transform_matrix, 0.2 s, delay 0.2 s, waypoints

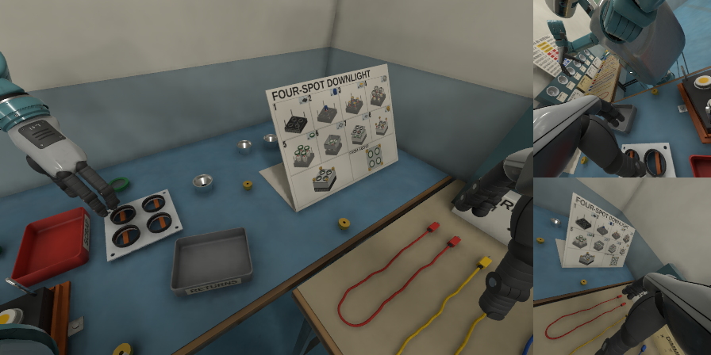R 399 -93 250, 0 0 -100, 100 0 0, 96, tips 15 -12 123, 21 106 124, 4 106 125. L 288 435 160, -1 0 -100, -3 100 0, 74, tips 15 -2 124, 21 -91 125, 4 -92 125. Base. Camera 200 39 439, 67 35 -66, 46 -89 0
right matrix: 0.000 1.000 0.001 0.399 1.000 0.000 -0.001 -0.093 -0.001 0.001 -1.000 0.250; gripper: 0.096; thumb: 0.015 -0.012 0.123; index: 0.021 0.106 0.124; middle: 0.004 0.106 0.125
left matrix: -1.000 -0.031 -0.007 0.288 -0.031 1.000 0.001 0.435 0.007 0.001 -1.000 0.160; gripper: 0.074; thumb: 0.015 -0.002 0.124; index: 0.021 -0.091 0.125; middle: 0.004 -0.092 0.125
base: 0.000 0.000 0.000

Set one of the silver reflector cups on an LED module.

right matrix: 0.000 1.000 0.000 0.399 1.000 0.000 0.000 -0.093 0.000 0.000 -1.000 0.250
left matrix: -0.942 -0.337 0.000 0.382 -0.337 0.942 0.004 0.427 -0.001 0.004 -1.000 0.140; thumb: 0.015 -0.003 0.124; middle: 0.004 -0.092 0.126
base: 0.001 0.000 0.000
